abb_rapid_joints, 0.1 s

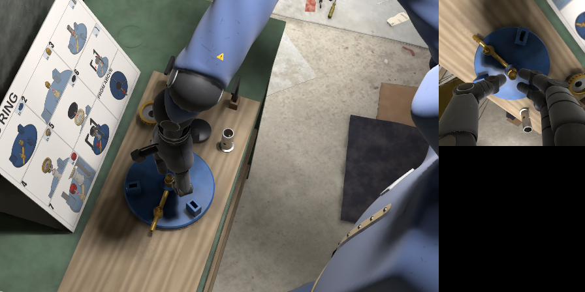R joints 133 1 -122 122 -43 22 -123, 530 130 75, 1 -1 -100, 88 -48 1, 22, tips 0 -23 176, 15 22 178, -15 22 178. Torso joints 580. Camera 103 640 1428, 26 -40 -88, -78 -63 6
MoveAbsJ [133.1,0.6,-121.8,122.1,-43.1,21.8,-122.9], vmax, fine, tool0;
g_MoveTo 22.1;
Set_thumb [0.0,-22.7,176.1];
Set_index [15.2,22.1,178.4];
Set_middle [-15.2,21.7,177.8];
Set_torso [579.7];

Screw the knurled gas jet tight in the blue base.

MoveAbsJ [134.7,-0.2,-123.9,122.1,-39.9,22.1,-148.0], vmax, fine, tool0;
g_MoveTo 21.6;
Set_thumb [0.0,-22.8,176.1];
Set_index [15.2,22.0,178.6];
Set_middle [-15.2,21.8,177.8];
